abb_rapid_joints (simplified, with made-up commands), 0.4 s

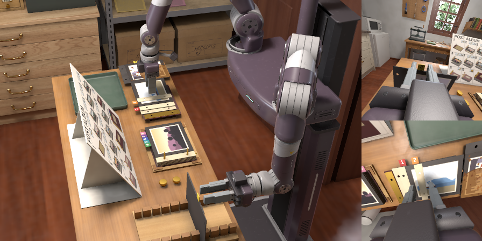R joints 13 25 33 102 1 20 -10, 397 -263 943, 0 0 -100, -7 -100 0, 36. L joints 56 31 66 86 -60 -91 -3, 424 386 1021, 100 -7 -1, -7 -100 0, 28. Torso joints 791. Base. Camera 842 1343 2129, -26 -73 -63, -95 32 2
T_ROB_R: MoveAbsJ [12.7,25.3,33.4,101.8,0.8,19.5,-9.6], v10, fine, tool0;
T_ROB_R: g_MoveTo 36.0;
T_ROB_L: MoveAbsJ [56.4,31.1,66.3,86.0,-60.2,-91.4,-2.8], v10, fine, tool0;
T_ROB_L: g_MoveTo 28.0;
Set_torso [791.0];
Set_base [0.0,0.0,0.0];

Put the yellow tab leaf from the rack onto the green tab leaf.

T_ROB_R: MoveAbsJ [12.6,25.3,33.5,101.9,0.8,19.4,-9.5], v10, fine, tool0;
T_ROB_L: MoveAbsJ [53.8,31.7,65.6,85.0,-57.3,-91.3,-2.1], v40, fine, tool0;
Set_base [0.2,0.0,0.0];
